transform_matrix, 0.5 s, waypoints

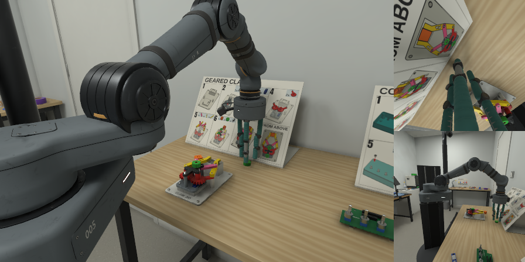R 421 495 36, 0 0 -100, 68 -74 0, 37. Base. Camera 324 -262 399, -9 94 -34, 100 8 -4
matrix: 0.735 0.678 -0.002 0.421 0.678 -0.735 0.001 0.495 -0.001 -0.002 -1.000 0.036; gripper: 0.037
base: 0.000 0.000 0.000

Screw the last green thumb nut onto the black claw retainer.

matrix: 0.742 0.670 0.001 0.421 0.670 -0.742 0.000 0.497 0.001 0.000 -1.000 0.018
base: 0.000 0.000 0.001
